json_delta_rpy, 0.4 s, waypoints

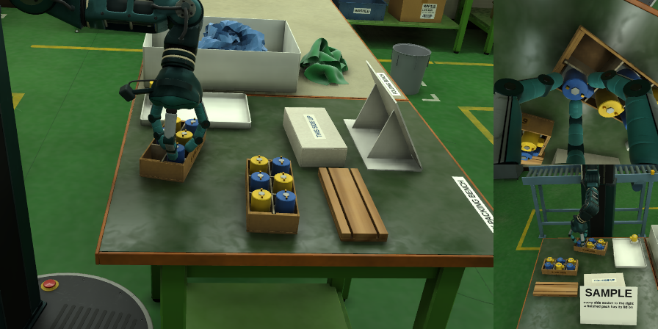R 331 -21 57, 0 -1 -100, -3 100 -1, 36, tips 0 -27 151, 23 13 152, -22 13 152. Base. Camera 570 -986 586, -9 87 -49, 99 14 7

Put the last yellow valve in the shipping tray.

{"arm": {"position": {"x": 0.0, "y": 0.0, "z": 0.2}, "grip": 0.29, "thumb": {"thumb_x": 0.0, "thumb_y": -2.7, "thumb_z": 1.9}, "index": {"index_x": 3.4, "index_y": 1.8, "index_z": 1.0}, "middle": {"middle_x": -3.6, "middle_y": 1.9, "middle_z": 1.0}}}
